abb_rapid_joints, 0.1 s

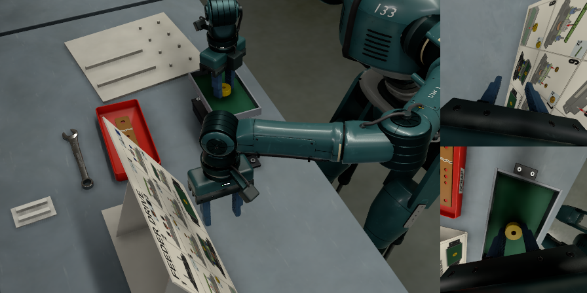R joints 101 41 -99 116 -83 85 139, 396 -133 141, 0 0 -100, -91 -41 0, 32. L joints 98 32 -98 67 -82 89 -60, 578 222 158, 0 -1 -100, 100 -8 0, 50. Torso joints 405. Base. Camera 933 973 1128, -31 -65 -69, -90 44 -2
T_ROB_R: MoveAbsJ [100.6,40.7,-98.5,115.5,-83.3,84.9,139.4], vmax, fine, tool0;
T_ROB_R: g_MoveTo 32.3;
T_ROB_L: MoveAbsJ [98.3,32.2,-98.2,67.4,-81.7,89.2,-59.7], vmax, fine, tool0;
T_ROB_L: g_MoveTo 49.7;
Set_torso [405.0];
Set_base [0.0,0.0,0.0];

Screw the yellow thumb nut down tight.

T_ROB_R: MoveAbsJ [100.5,40.5,-98.5,114.9,-82.6,85.2,139.9], vmax, fine, tool0;
T_ROB_R: g_MoveTo 46.3;
Set_base [0.2,0.0,0.0];
